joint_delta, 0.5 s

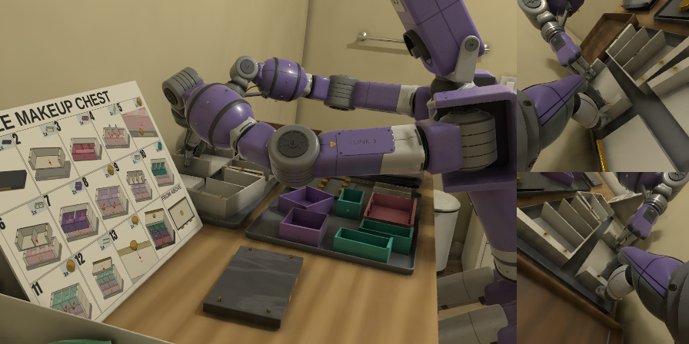R joints 122 26 -71 57 104 -73 -66, 683 -90 42, 21 -1 -98, 1 100 0, 6, tips 15 37 124, 20 58 125, 5 58 125, -12 58 122. L joints 112 17 -43 52 81 -86 -69, 689 78 44, 21 -1 -98, 3 100 0, 6, tips 16 -36 124, 22 -56 126, 5 -57 125, -13 -57 122. Torso joints 229. Base. Camera 227 1175 426, 24 -92 -32, -96 -28 9

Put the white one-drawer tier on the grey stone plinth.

R524498511495501475513494t505535481i499477489m500488494r501494498 L527497506497502478517494t505463479i497524488m500511495r501508497
